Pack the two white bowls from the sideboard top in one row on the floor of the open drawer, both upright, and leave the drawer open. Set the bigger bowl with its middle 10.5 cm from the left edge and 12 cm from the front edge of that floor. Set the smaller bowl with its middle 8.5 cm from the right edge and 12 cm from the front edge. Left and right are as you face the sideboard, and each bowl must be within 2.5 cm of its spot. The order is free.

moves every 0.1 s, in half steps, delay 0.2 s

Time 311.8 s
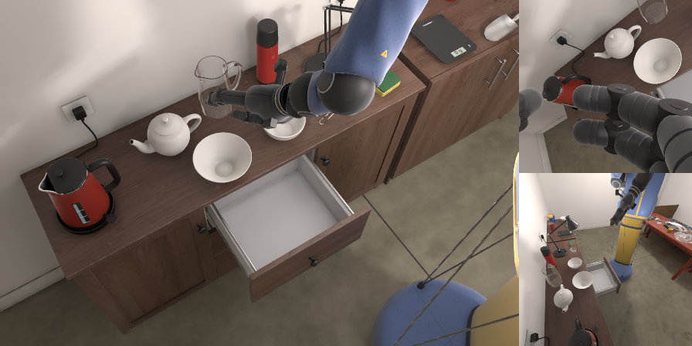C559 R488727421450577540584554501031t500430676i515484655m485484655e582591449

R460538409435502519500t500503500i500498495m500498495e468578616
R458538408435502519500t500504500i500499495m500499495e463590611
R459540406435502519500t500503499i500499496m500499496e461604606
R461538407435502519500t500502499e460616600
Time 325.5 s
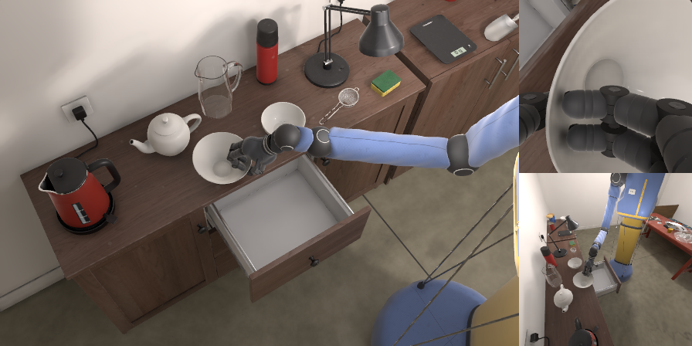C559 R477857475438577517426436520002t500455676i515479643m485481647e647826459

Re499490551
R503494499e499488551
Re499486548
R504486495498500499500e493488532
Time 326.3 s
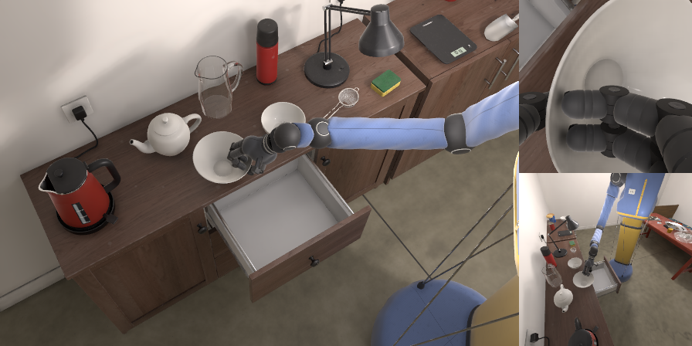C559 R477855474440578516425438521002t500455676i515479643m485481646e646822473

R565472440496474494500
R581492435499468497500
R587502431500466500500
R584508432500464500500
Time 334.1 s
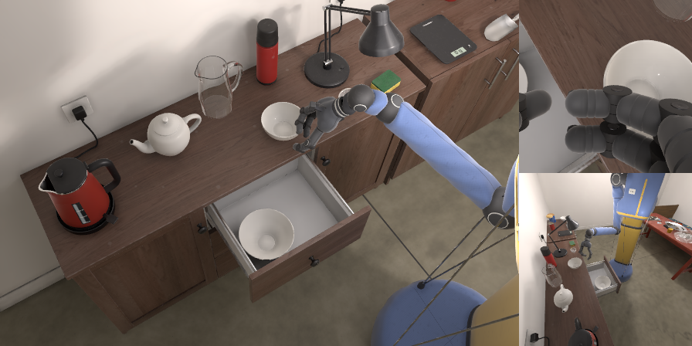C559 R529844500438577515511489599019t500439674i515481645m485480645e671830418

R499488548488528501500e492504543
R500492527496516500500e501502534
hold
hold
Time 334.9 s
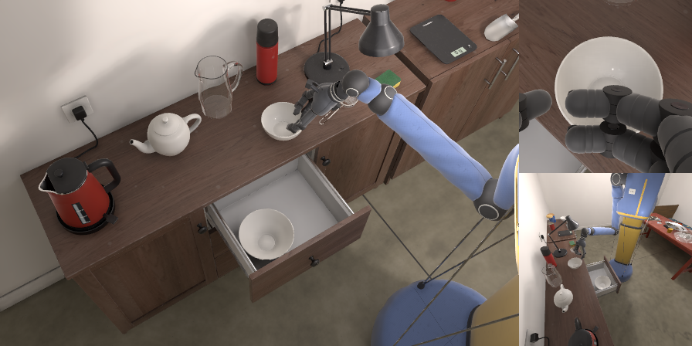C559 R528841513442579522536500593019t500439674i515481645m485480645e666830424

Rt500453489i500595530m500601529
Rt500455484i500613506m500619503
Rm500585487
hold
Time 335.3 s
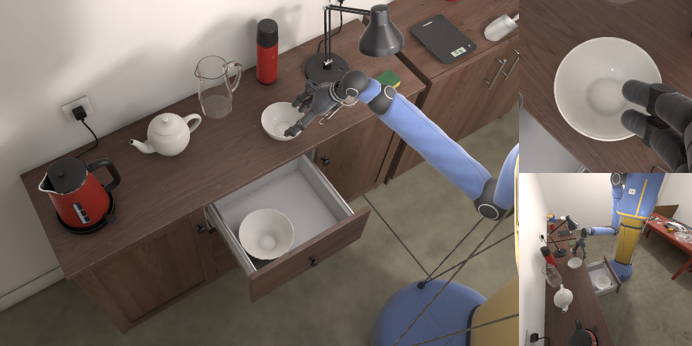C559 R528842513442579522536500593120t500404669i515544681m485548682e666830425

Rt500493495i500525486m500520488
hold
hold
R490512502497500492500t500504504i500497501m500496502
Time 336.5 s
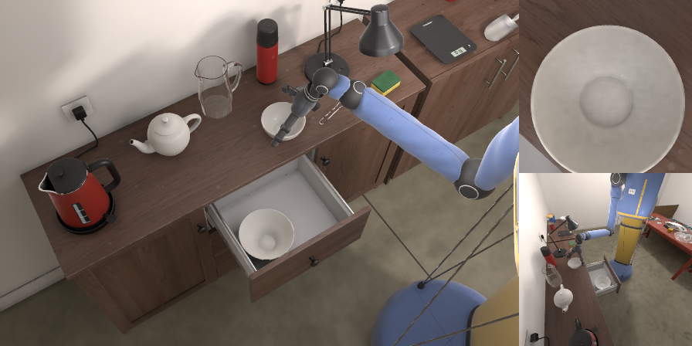C559 R519856517460590516536500593153t500396670i515602671m485602671e654829440

hold
hold
hold
Rt500505503i500494503m500497502
hold
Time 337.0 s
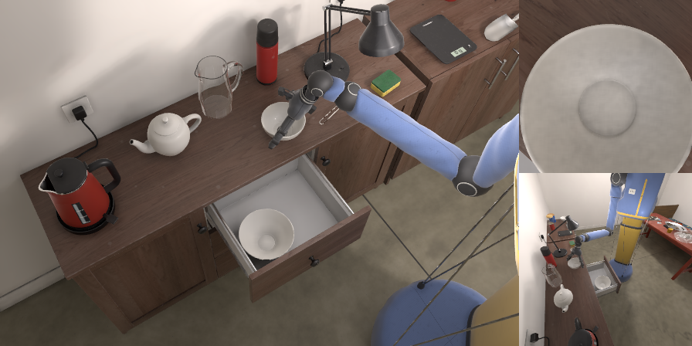C559 R517860517460591515536500593153t500398671i515601672m485600672e653829443

Rt500505503i500495503m500497502
Rt500504502i500497502m500497502
Rt500503502i500497502m500497502
Rt500503502i500496502m500497502
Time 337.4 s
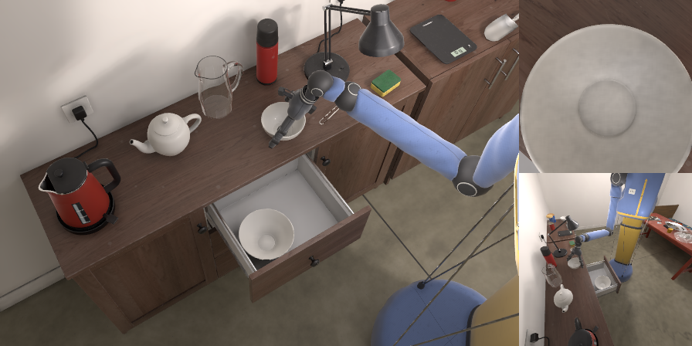C559 R517860517460591515536500593153t500403674i515596675m485597674e653829443

Ri500496502m500497502
Rt500503501i500496502m500497502
Rt500504501m500496502
Rt500504501i500493501m500496502
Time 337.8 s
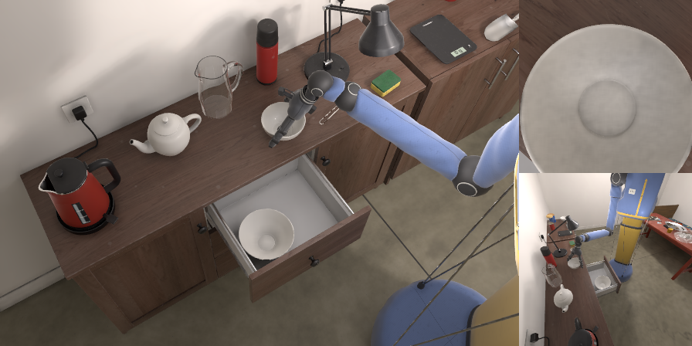C559 R517860517460591515536500593153t500406676i515592677m485594676e653829442

Rm500496501
Rt500504500i500495500m500496501
Rt500504500i500501500m500502500
Rt500504500i500502500m500503499
Rt500504500i500502500
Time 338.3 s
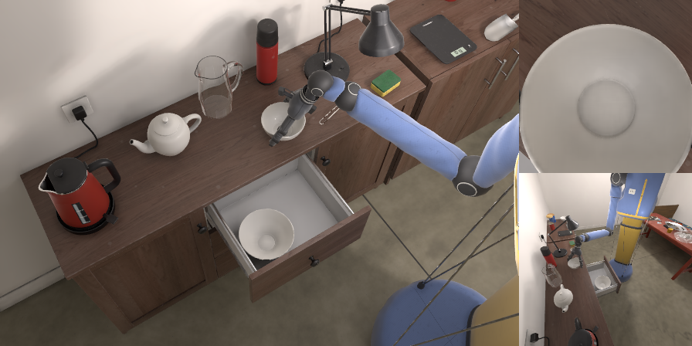C559 R517860518460591515536500593152t500413677i515585678m485590678e653829442

hold
Rt500503500
Rm500501499
hold
Rm500502499
Rt500501499
Rt500501500m500503499
hold
Rt500505502i500492502m500495502
Rt500515504i500485504m500486505
Rt500524505i500478506m500480507
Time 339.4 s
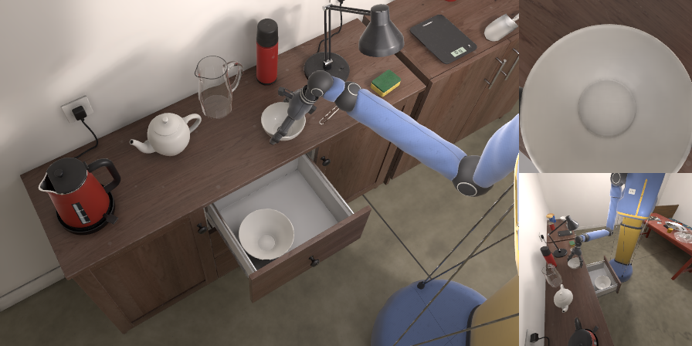C559 R517860517460591515536500593150t500419677i515588678m485595676e653829443

Rt500523504i500480505
Rt500524503i500478505m500486505
Ri500478504
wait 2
R508478488503500504500
R516458477504498506500
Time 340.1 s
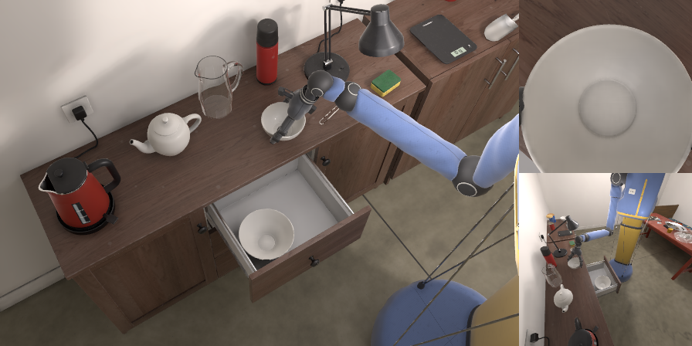C559 R517860517460591515536500593142t500422678i515584679m485588679e653828442

R526446457507494508500
R535448437507490508500
R541468417509482509500
R543490403509474509500e572508444
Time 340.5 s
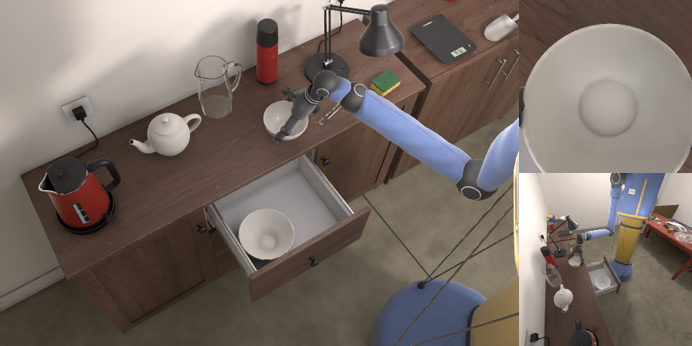C559 R520854513457589516534499594142t500422678i515584678m485588679e658829439

R547504396511472510500e585506448
R547504396511470510500e588502452
R545504395509470509500e586498457
R545504395509468509500e584494465
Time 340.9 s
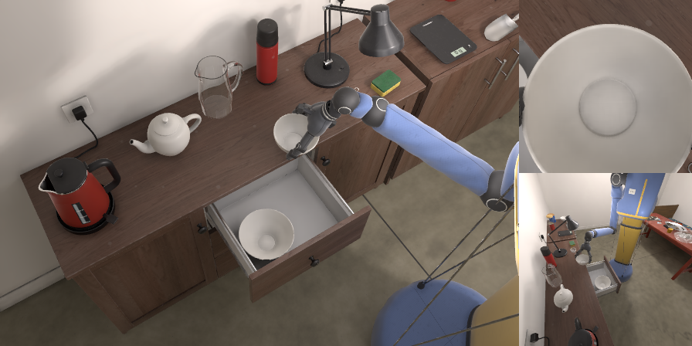C559 R528851494449585516519494598142t500422678i515584678m485588679e675831431

R542514400508466506500e563492449
R535524406505464503500e533492425
R523536422502464496500e485494412
R515546443497464492500e450498438
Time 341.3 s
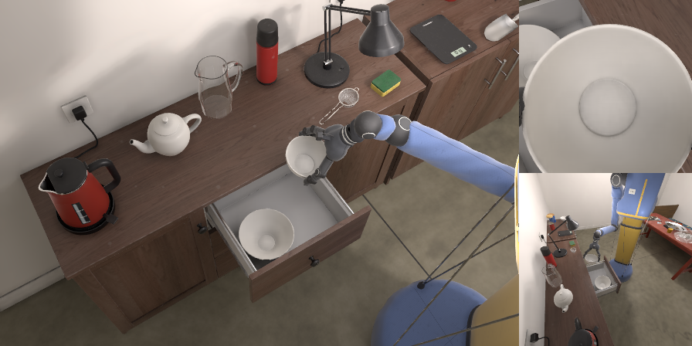C559 R537853473442581510497486599142t500422678i515584678m485588679e694831427

R504552469495468488500e418502467
R498552486494470486500e398504490
R495552493493472483500e387504516
R492556494492472480500e391504558
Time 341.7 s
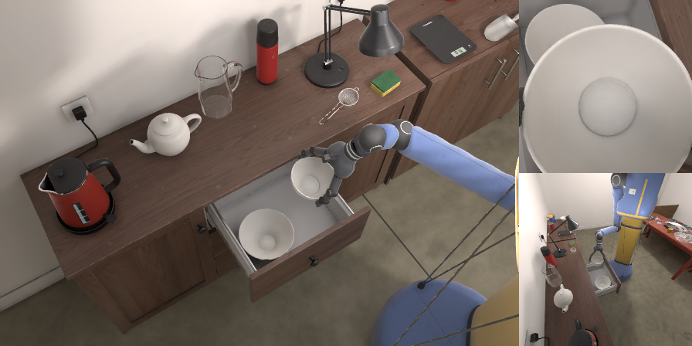C559 R540862460445584496473487595141t500422678i515584678m485588679e691830419

R493554496492474480500e412504602
R494544499495478484500e446500632
R497532501495482487500e474494643
R502518501i500477505m500487504e485492604
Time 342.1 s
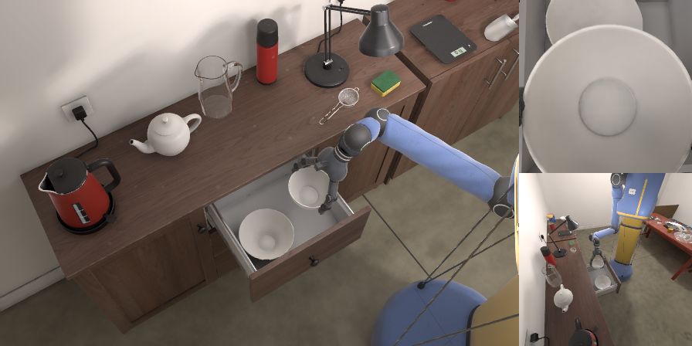C559 R539874459457589483454495589141t500422678i515584678m485588679e675831430

hold
hold
hold
hold
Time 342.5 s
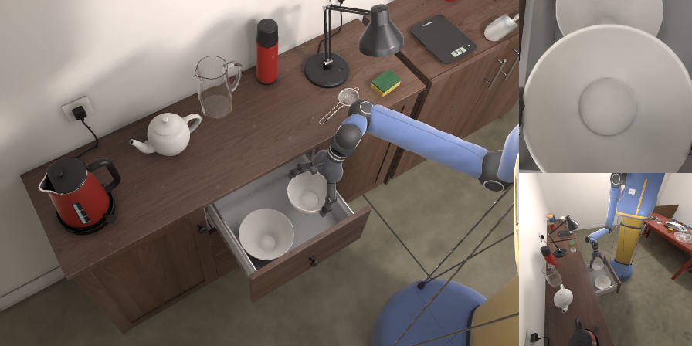C559 R539879459464591478447500585141t500422678i515584678m485587679e673831448

R501496503500500500500
R501496503
R501496503
hold
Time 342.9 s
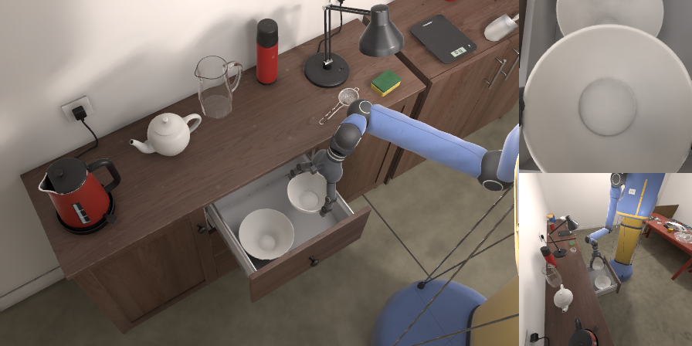C559 R539879459464591478447500585141t500422678i515584678m485587679e672831449

hold
hold
R503518499e516498526
R504542500e533496541
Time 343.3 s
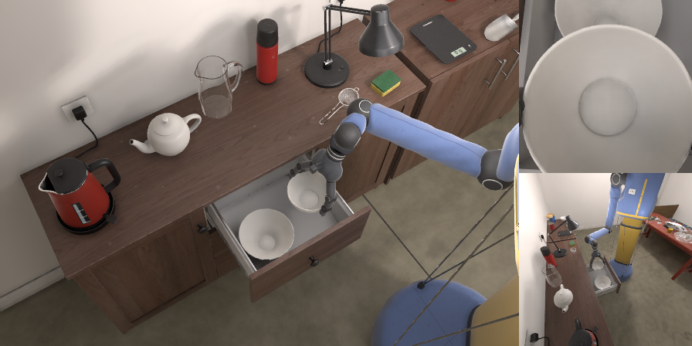C559 R539879459464591478447500585141t500422678i515584678m485587679e672831449

R508560502e540496533
R508564502
R509564500
R509562500
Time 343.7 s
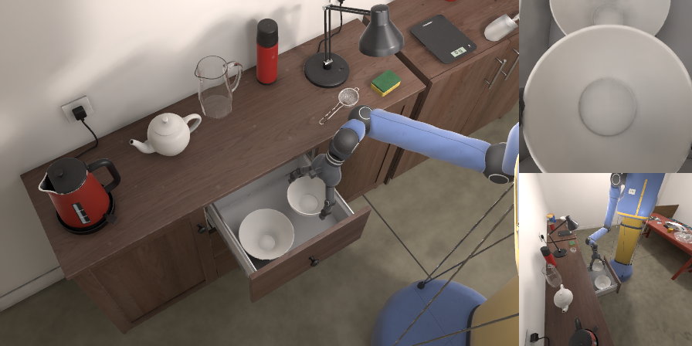C559 R539889460465591477447500585141t500422678i515584678m485587679e677830454

R508558502i500476505m500488504
R508554502
R506550501
R507546499
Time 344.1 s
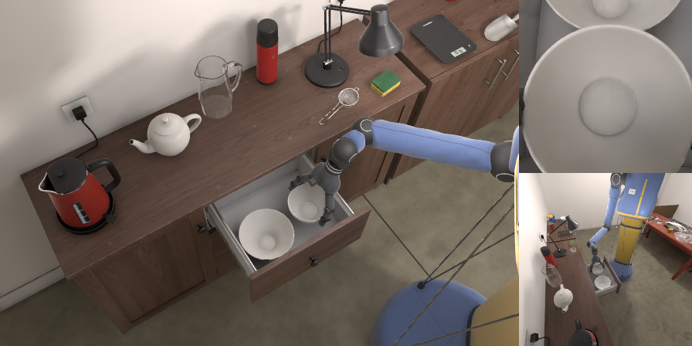C559 R540902460465591477447500585141t500422678i515584678m485587679e682830456

R505536498
R505528498
R503522499
R503520499
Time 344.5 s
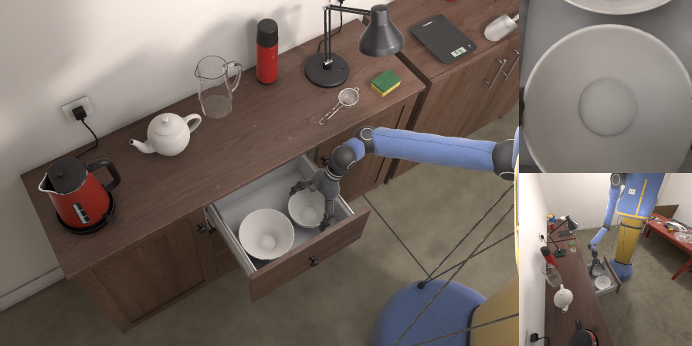C559 R541912461464591477447500585141t500422678i515584678m485587679e684830457

hold
R503500499
hold
hold
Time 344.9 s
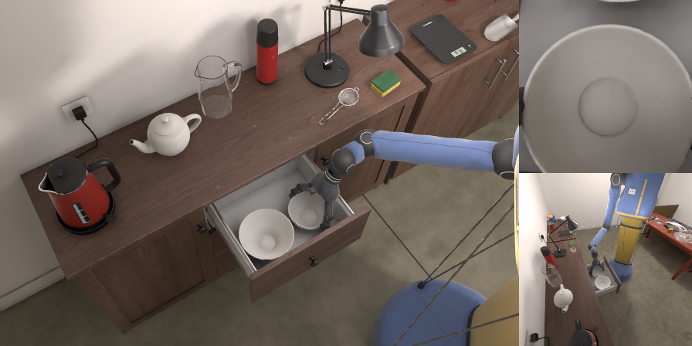C559 R541916461464591477447500585141t500422678i515584678m485587679e685829458

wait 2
R500494496
R501494494
hold
Rt500523503i500475505m500489504
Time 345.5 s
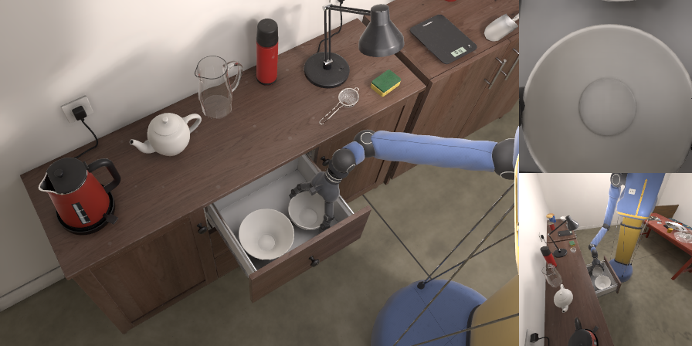C559 R541916461464591478447500585141t500422678i515584678m485587679e685829458

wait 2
R501498498t500513502i500486503m500494502
Rt500501500i500499500m500499500
Rt500499500i500501500m500501500
Rt500498501i500503501m500502500
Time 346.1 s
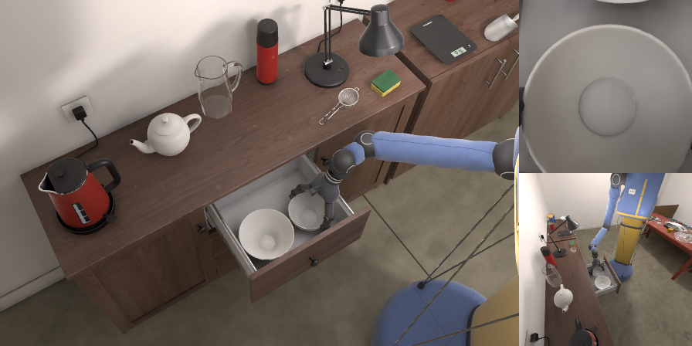C559 R541916460464591478447500585142t500422678i515584678m485588678e685829457

Rt500497501i500503501m500503499
Rt500490500i500506499m500506497
Rt500481494i500511495m500513492
Rt500483493m500510494
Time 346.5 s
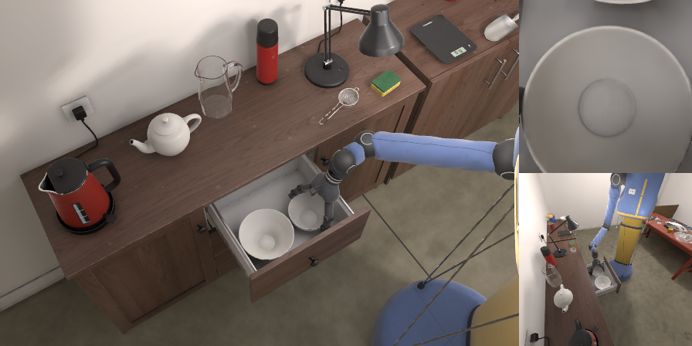C559 R541916460464591478447500585151t500417678i515589678m485591677e685829457

Rt500490495m500504498
Rt500497498m500499501
hold
hold
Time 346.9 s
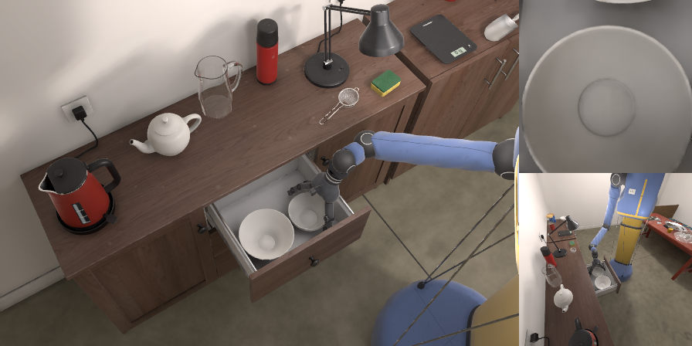C559 R541916460464591478447500585153t500400672i515599674m485601672e685829457

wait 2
R503488499
R504468502
R505446503
R505432503
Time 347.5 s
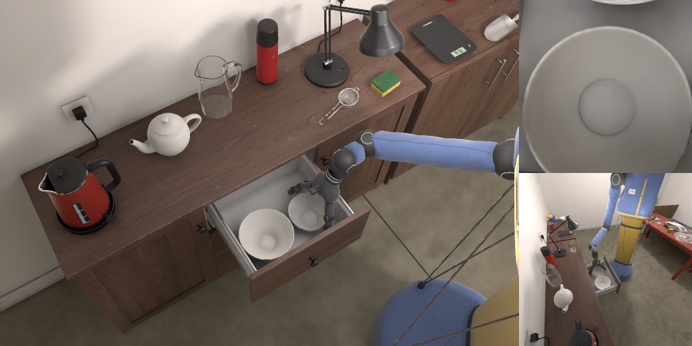C559 R541914460464591478447500585153t500400672i515599673m485599673e685829457

R507426504
R506422501
R506420501502500501500
R505416498503500504500e498500499
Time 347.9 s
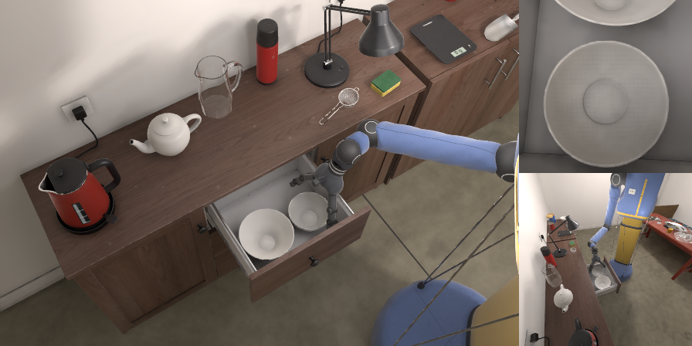C559 R543901461463590478447499585153t500400672i515599673m485599673e686830455

R508412493505498509500e509500500
R508404488507498512500
R509398487510500516500
R507396486512500517500
